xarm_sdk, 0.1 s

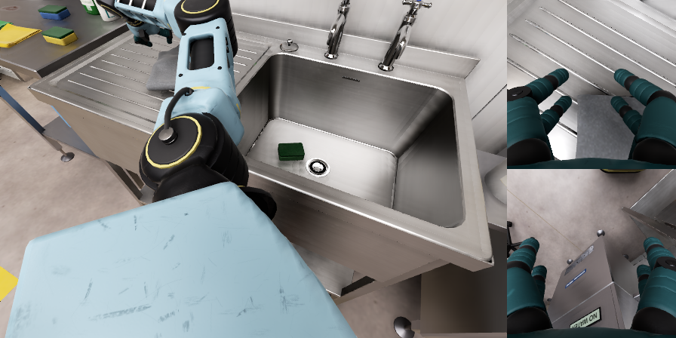R 418 -242 1033, 0 0 -100, 0 100 0, 112, tips 19 -66 131, 19 66 131, -19 66 131, -19 -66 131. L 52 913 966, 26 68 -69, 96 -26 11, 49, tips 19 32 131, 19 -33 131, -19 -33 131, -19 33 131. Camera 77 71 1298, 20 56 -80, 94 -34 0
right.set_servo_cartesian([417.9, -241.6, 1033.3, -179.9, -0.1, -180.0])
right.set_gripper_position(850)
right.move_thumb(18.6, -65.9, 131.1)
right.move_index(18.6, 65.8, 131.2)
right.move_middle(-18.6, 65.8, 131.2)
right.move_ring(-18.6, -65.8, 131.2)
left.set_servo_cartesian([52.1, 912.5, 966.0, 171.3, -45.8, 81.4])
left.set_gripper_position(374)
left.move_thumb(18.6, 32.5, 131.4)
left.move_index(18.6, -32.9, 131.1)
left.move_middle(-18.6, -32.6, 131.2)
left.move_ring(-18.6, 32.7, 131.4)

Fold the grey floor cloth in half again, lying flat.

right.set_servo_cartesian([417.8, -241.6, 1033.3, -180.0, -0.1, -180.0])
right.move_thumb(18.6, -65.8, 131.2)
right.move_index(18.6, 65.7, 131.2)
right.move_middle(-18.6, 65.7, 131.2)
right.move_ring(-18.6, -65.7, 131.2)
left.set_servo_cartesian([51.7, 911.9, 964.5, 169.9, -45.8, 82.4])
left.set_gripper_position(360)
left.move_thumb(18.6, 31.5, 131.3)
left.move_index(18.6, -31.9, 131.1)
left.move_middle(-18.6, -31.6, 131.2)
left.move_ring(-18.6, 31.7, 131.3)
